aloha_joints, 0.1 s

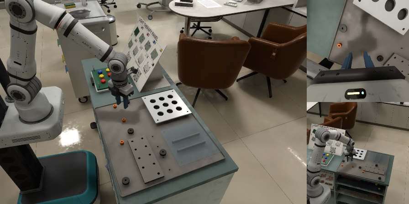R joints 18 16 114 1 50 -60, 490 -140 86, 0 1 -100, 66 -76 -1, 34. Torso joints 455. Base. Camera 452 -918 781, 18 73 -66, 97 -22 1
[0.318, 0.279, 1.993, 0.009, 0.875, -1.039, 0.31, 0.455, 0.000, 0.000, 0.000]

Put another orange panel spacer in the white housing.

[0.381, 0.308, 1.982, -0.001, 0.847, -1.109, 0.31, 0.455, 0.000, 0.000, 0.000]
